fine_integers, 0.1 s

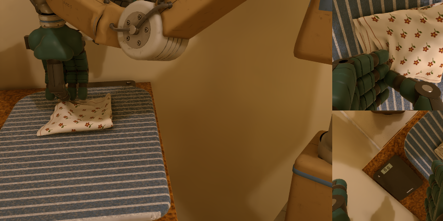R 646 4 266, 0 0 -100, 0 100 0, 156, tips 0 -96 181, 43 93 184, 14 93 184, -14 93 184, -43 93 184. L 636 294 131, 1 -1 -100, -63 78 -2, 0, tips 0 6 175, 43 -8 182, 14 -8 182, -14 -8 182, -43 -8 182. Camera -94 785 515, 56 -69 -46, -78 -62 -1
64595,434,26615,-19,-31391,36,15640,0,-9583,18063,4273,9286,18367,1425,9286,18367,-1424,9286,18367,-4273,9286,18367,63641,29433,13062,-10426,29607,-243,0,0,589,17479,4273,-804,18209,1425,-807,18210,-1425,-809,18211,-4273,-800,18207

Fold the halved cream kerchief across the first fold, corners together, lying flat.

64590,442,26613,-15,-31391,52,15640,0,-9581,18064,4273,9284,18368,1424,9284,18368,-1424,9284,18368,-4273,9284,18368,63575,29372,12151,-10413,29566,-502,0,0,-574,16964,4273,-175,17970,1424,-177,17971,-1424,-213,17909,-4273,-172,17968
